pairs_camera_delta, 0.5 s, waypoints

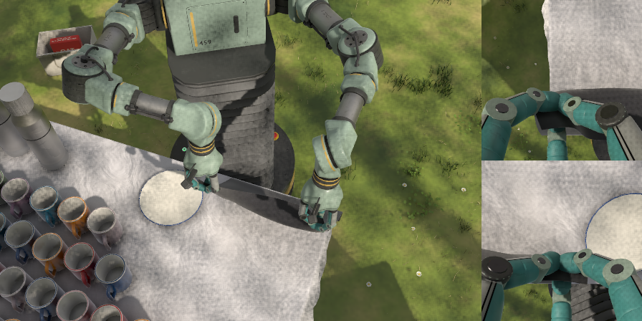R -90 68 1254, 0 66 75, -62 -59 52, 0, tips 0 -9 143, 4 2 142, -7 4 142. L 180 153 1181, -4 73 69, -99 7 -14, 0, tips 0 1 145, 7 -5 143, -5 -9 145. Camera 1278, -5 -56 -83

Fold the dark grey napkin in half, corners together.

R: position x=-7 y=+13 z=-10 rotation rx=-0.1 ry=+0.0 rz=+0.0 grip=+20 thumb thumb_x=+0 thumb_y=+20 thumb_z=-13 index index_x=-24 index_y=-14 index_z=-21 middle middle_x=+24 middle_y=-14 middle_z=-21 | L: position x=-7 y=+13 z=-9 rotation rx=-1.1 ry=-0.2 rz=+0.3 grip=+31 thumb thumb_x=+0 thumb_y=-25 thumb_z=-19 index index_x=-27 index_y=+16 index_z=-23 middle middle_x=+26 middle_y=+21 middle_z=-26
